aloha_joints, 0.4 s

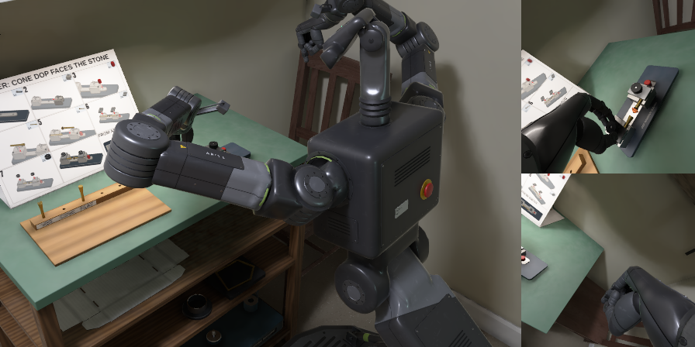R joints 123 57 -66 117 -91 105 -122, 432 -234 254, 0 -1 -100, 100 0 0, 0, tips 22 44 80, 18 48 125, 6 44 75, -10 40 66, -22 38 59. L joints 137 52 -122 117 86 -48 40, 502 168 74, 0 1 -100, -88 47 0, 17, tips 15 -30 124, 24 -63 126, 6 -62 125, -10 -43 56, -22 -42 51. Torso joints 180. Camera -458 897 810, 57 -61 -55, -72 -69 2
[2.384, 0.899, -2.134, 2.043, 1.493, -0.841, 0.703, 0.18, 0.015, -0.030, 0.124, 0.024, -0.063, 0.126, 0.006, -0.062, 0.125, -0.010, -0.043, 0.056, -0.022, -0.042, 0.051, 2.144, 0.988, -1.147, 2.035, -1.594, 1.831, -2.128, 0.00, 0.022, 0.044, 0.080, 0.018, 0.048, 0.125, 0.006, 0.044, 0.075, -0.010, 0.040, 0.066, -0.022, 0.038, 0.059, 0.180]

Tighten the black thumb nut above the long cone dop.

[2.027, 0.955, -1.731, 1.795, 1.997, -1.011, -0.419, 0.03, 0.016, -0.042, 0.120, 0.023, -0.055, 0.123, 0.006, -0.056, 0.122, -0.010, -0.042, 0.056, -0.021, -0.042, 0.051, 2.148, 0.986, -1.145, 2.033, -1.592, 1.834, -2.129, 0.00, 0.021, 0.044, 0.081, 0.017, 0.048, 0.124, 0.006, 0.043, 0.075, -0.010, 0.040, 0.067, -0.022, 0.038, 0.059, 0.179]
